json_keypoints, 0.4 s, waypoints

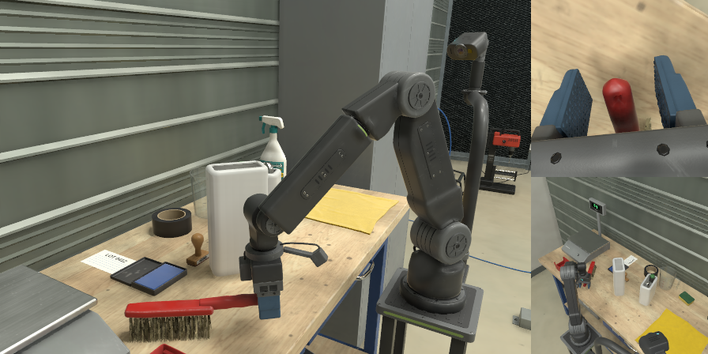R 253 266 59, -6 -4 -100, -59 81 0, 56. Camera -98 863 520, 49 -82 -29, -86 -52 1
{"arm": {"points": [259.7, 270.8, 179.1, 275.4, 235.4, 59.2, 230.8, 297.2, 59.4]}}

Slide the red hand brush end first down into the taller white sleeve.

{"arm": {"points": [259.4, 270.4, 178.5, 268.9, 243.7, 58.7, 236.6, 288.4, 58.8]}}
